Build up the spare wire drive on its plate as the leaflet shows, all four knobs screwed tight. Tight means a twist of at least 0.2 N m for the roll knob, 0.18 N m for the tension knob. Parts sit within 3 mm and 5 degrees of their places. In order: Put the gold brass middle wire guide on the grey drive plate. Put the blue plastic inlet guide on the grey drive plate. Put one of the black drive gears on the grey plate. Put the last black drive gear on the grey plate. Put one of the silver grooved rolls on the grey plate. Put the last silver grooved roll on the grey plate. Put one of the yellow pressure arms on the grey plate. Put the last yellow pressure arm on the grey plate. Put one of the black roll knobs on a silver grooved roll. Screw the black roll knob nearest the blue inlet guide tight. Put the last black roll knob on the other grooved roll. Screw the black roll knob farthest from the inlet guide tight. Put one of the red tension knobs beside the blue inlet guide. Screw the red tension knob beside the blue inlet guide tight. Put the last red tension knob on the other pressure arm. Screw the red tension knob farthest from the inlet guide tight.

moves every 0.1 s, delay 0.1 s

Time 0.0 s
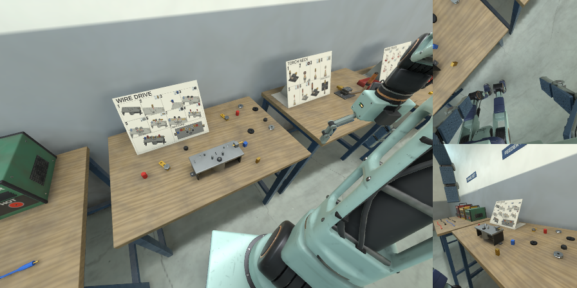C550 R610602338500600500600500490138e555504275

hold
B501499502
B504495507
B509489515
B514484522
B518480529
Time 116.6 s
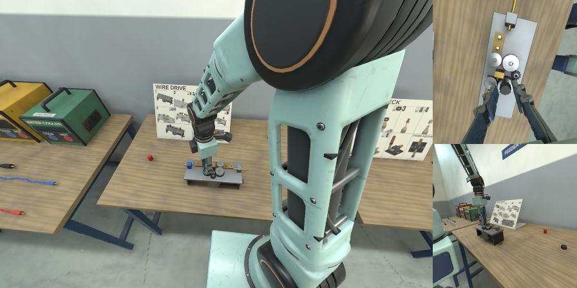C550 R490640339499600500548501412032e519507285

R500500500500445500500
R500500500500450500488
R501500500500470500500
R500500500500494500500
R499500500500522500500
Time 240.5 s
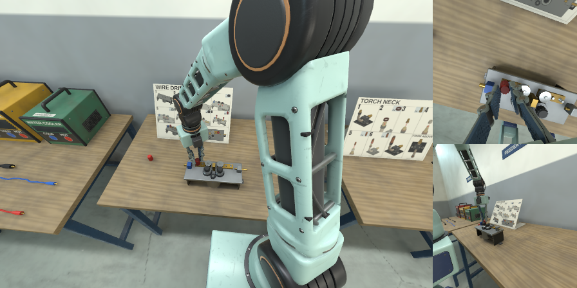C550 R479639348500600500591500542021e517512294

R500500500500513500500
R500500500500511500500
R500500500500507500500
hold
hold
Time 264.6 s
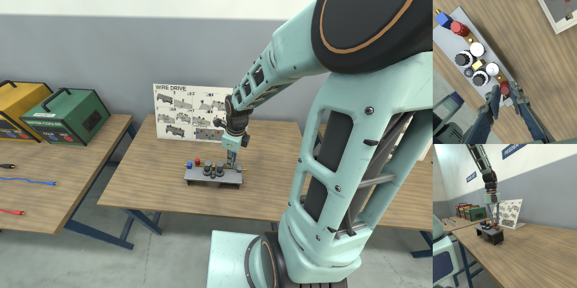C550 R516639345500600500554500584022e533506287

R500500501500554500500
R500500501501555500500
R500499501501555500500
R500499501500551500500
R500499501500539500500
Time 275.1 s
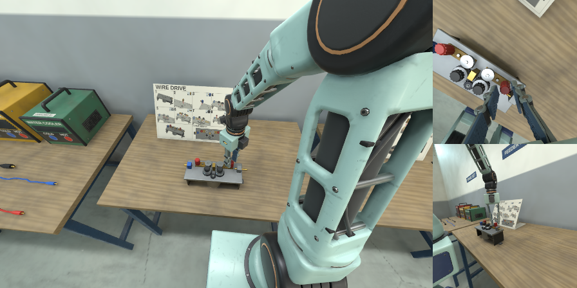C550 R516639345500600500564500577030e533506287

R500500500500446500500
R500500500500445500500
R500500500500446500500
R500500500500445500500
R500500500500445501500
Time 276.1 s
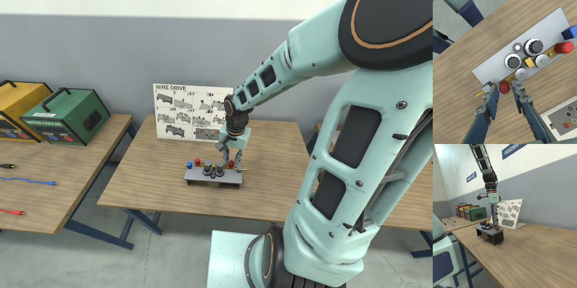C550 R516639345500600500409500541030e541507289

hold
R500500500500501500487
R500500500500506500500
R500500500500525500500
R499500500500544500500
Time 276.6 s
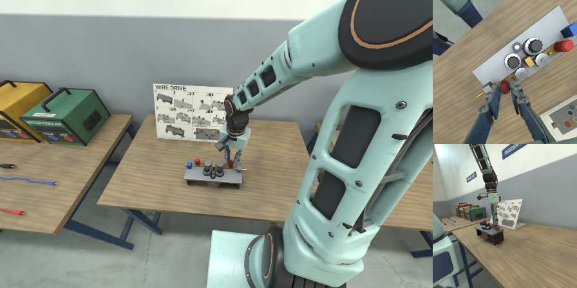C550 R516639345500600500413500549022e541507289

R499500500500552499500
R499500500500554499493
R499500500500555500504
R499500500500554500500
R499500500500555500500
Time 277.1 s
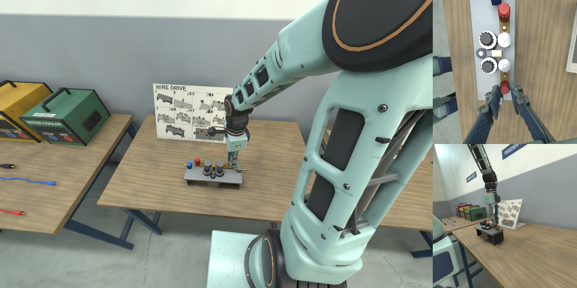C550 R516639345500600500494500600022e536506288

R499500501500554500500
R499500501500554500500
R499500501500554500500
R499500501500553500500
R499500501501555500500
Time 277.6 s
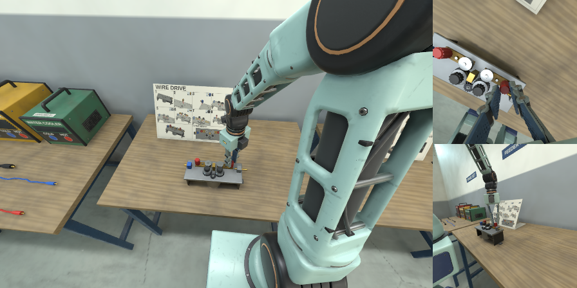C550 R516639345500600500582500557022e532506287

R500500501501555499500
R500500501500554499500
R500499501500554500500
R500499501501554500500
R500499501501554499500
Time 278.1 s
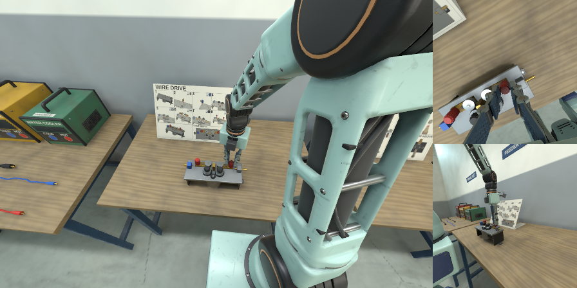C550 R516639345500600500590500457022e529506286

R500499501500555499500
R500499501500555500500
R500499500501554500500
R500499500501555499500
R500499500500555499500
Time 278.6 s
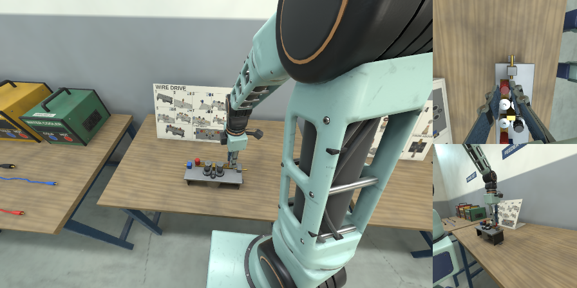C550 R516639345500600500508500400022e525506285

R501499500500554500500
R501499500501551500510
R500499500500532499507
R500500500500509500500
R500501500500479500500
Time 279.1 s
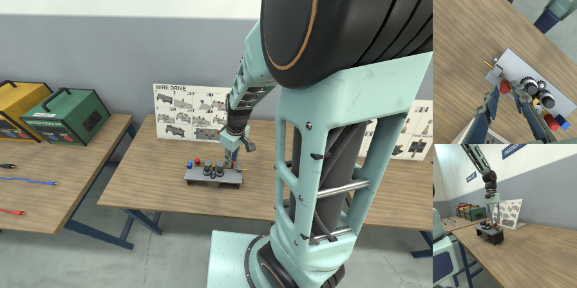C550 R516639345500600500434500425029e521506284

R501500500500456500500
R500500500500447500500
R500500500500445500500
R499500500499445500500
R500500500499444500500
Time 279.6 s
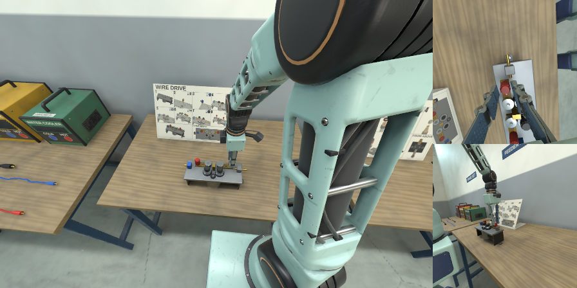C550 R516639345500600500513500401029e524506285

R500500500500445501500
R500500499500446501500
R500500500500445500500
R500500500500446500500
R500500500500445500500
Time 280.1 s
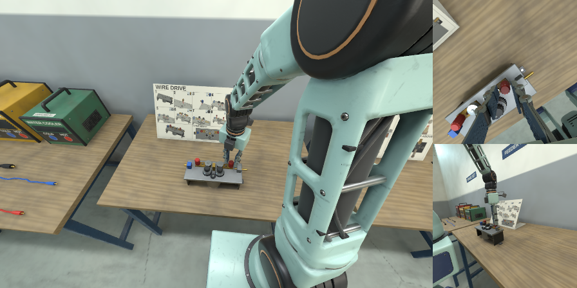C550 R516639345500600500592500462029e528506285

R500500500499444500500
R500500500499445500500
R499500500500445501500
R500500500500446501500e503500501
R500500500500445500500
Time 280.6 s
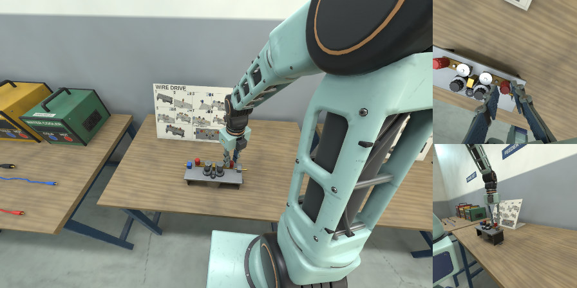C550 R516639345500600500579500562029e532506286

R499500500500446500500
R500500500500446500500
R500500500500446500500
R500500500500445500500
R500500500500446501500
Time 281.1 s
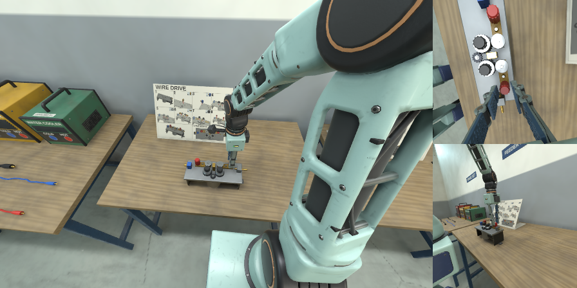C550 R516639345500600500486500599029e535506287

R500500500500445501500
R500500500500445500500
R500500500500449500500
R500500500500469500500
hold
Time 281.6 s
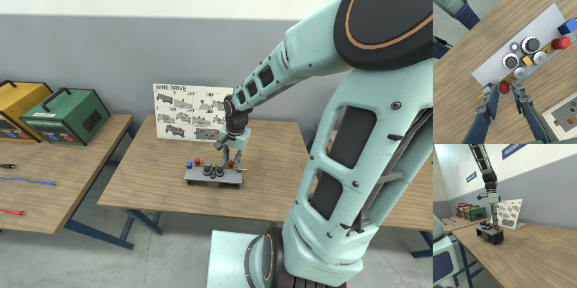C550 R516639345500600500410500544029e540507288

hold
hold
R500500500500501500488
R500500500500506500500
R500500500500525500500
R499500501500544500500
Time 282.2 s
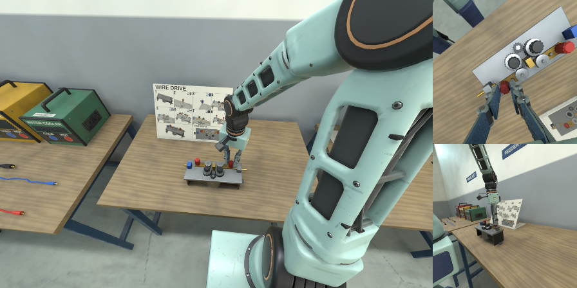C550 R516639345500600500410500544022e540507289

R499500501500553500500
R499500500500554500493
R499500500500555500504
R499500500500554499500
R499500501500554499500
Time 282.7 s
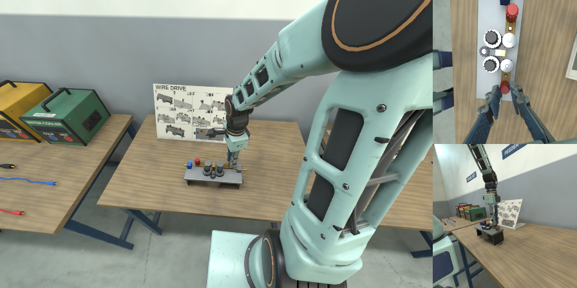C550 R516639345500600500484500599022e536506287

R500500501500554500500
R500500500500554500500
R500500500500554500500
R500499500500555500500
R500499500500554499500
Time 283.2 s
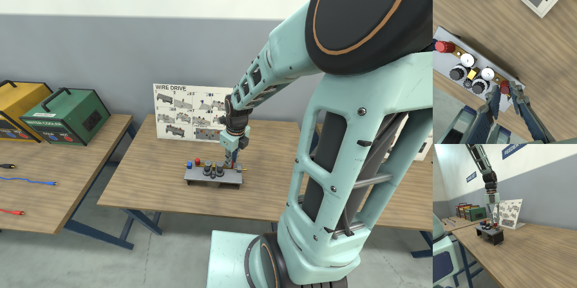C550 R516639345500600500577500564022e532506287

R500499500500554499500
R500499500501554500500
R500499500501555500500
R500499500500555499500
R500499500500554499500
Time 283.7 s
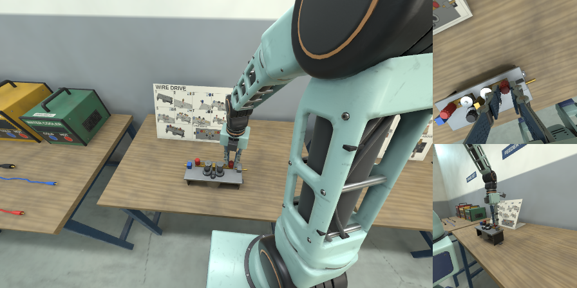C550 R516639345500600500594500466022e528506285

R500500500500488500500
hold
hold
hold
hold
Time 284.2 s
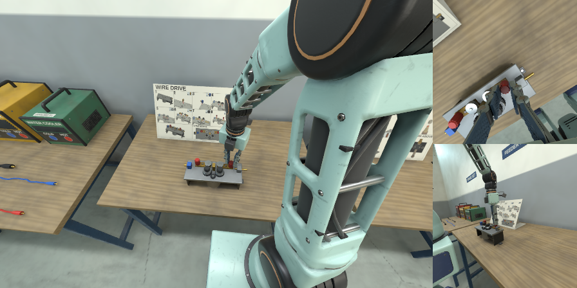C550 R516639345500600500590500457022e528506285

R500500500500501500490
R500500500500503500500
R500500500500509500500
R500500500500514500500
R500500500500515500500
R500500500500514500500
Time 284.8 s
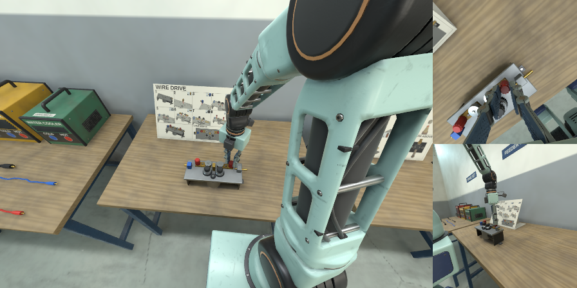C550 R516639345500600500584500446021e527506285

R500500500500513500500
R500500500500511500500
R500500500500506500500
hold
hold
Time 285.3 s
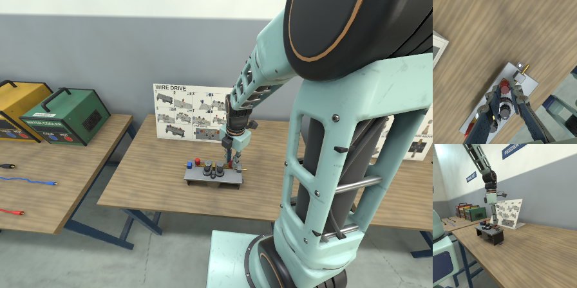C550 R516639345500600500571500430021e527506285

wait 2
R500500500500509500500
R500500500500517500500
R500500500500519500500
R500500500500519500500
R500500500500513500500
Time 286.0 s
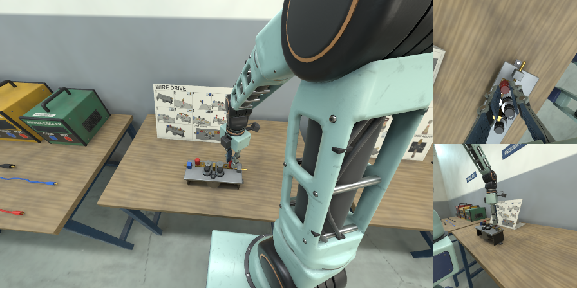C550 R516639345500600500557500418022e526506285

hold
hold
hold
hold
R500500500500505500500
R500500500500510500500
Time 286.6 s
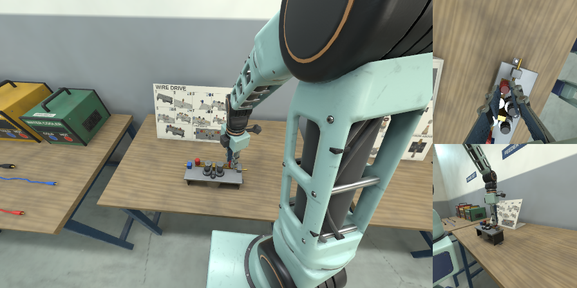C550 R516639345500600500547500412022e526506285

R500500500500512500500
R500500500500511500500
R500500500500507500500
hold
hold
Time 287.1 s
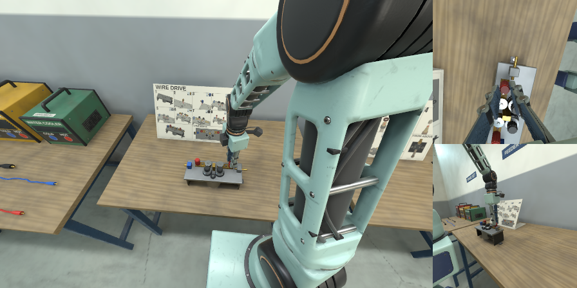C550 R516639345500600500532500405022e525506285

hold
hold
R500500500500522499500
R500500500500543499500
R500500500501551500500
R501500500501547500500
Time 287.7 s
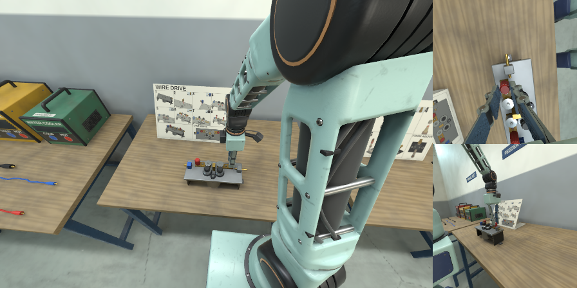C550 R516639345500600500491500400022e524506285

R500500500500529500500
R500500500500510500500
hold
R500500500500501500500
hold
hold
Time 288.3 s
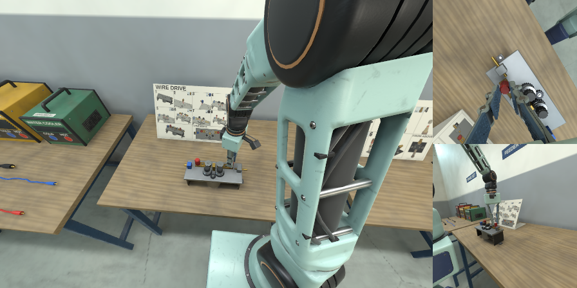C550 R516639345500600500457500410021e522506284

R500500500500503500500
R500500500500506500500
hold
hold
hold
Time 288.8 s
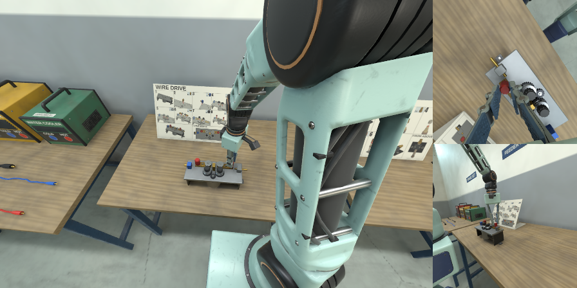C550 R516639345500600500453500412022e522506284

R500500500500501500511
hold
hold
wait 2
R500499500
R500493500
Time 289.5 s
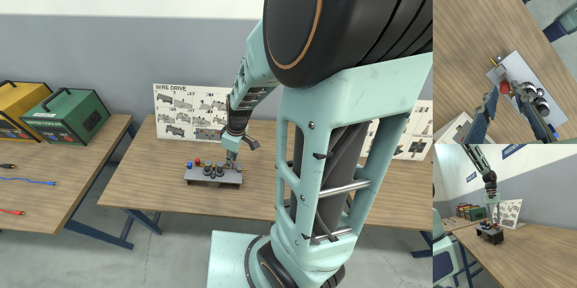C550 R516639345500600500452500412033e522506284

R500484501
R500472500
R500458500
R501448500500500500537
R501445501
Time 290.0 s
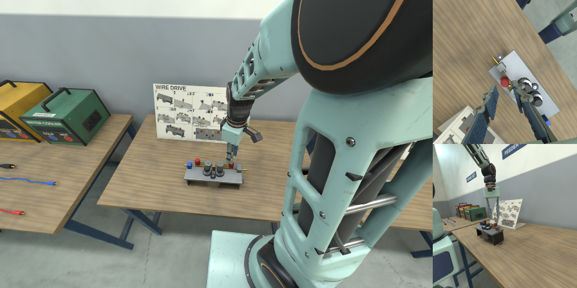C550 R516627345500600501452500412033e526503276

R500457501
R499477500
R499493500
hold
hold
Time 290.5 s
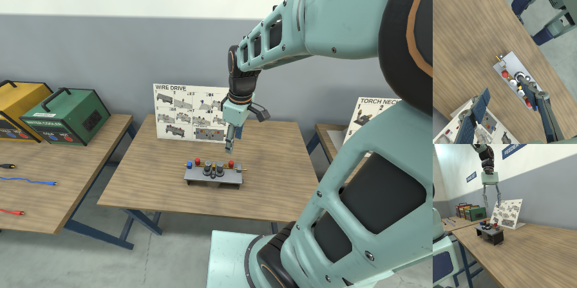C550 R516608345500600501452500412070e532501267

hold
hold
hold
hold
hold
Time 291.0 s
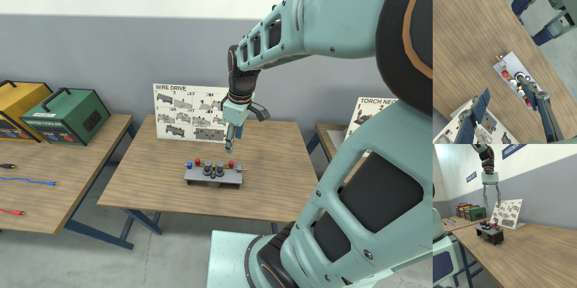C550 R516608345500600500452500412070e532501267

hold
hold
hold
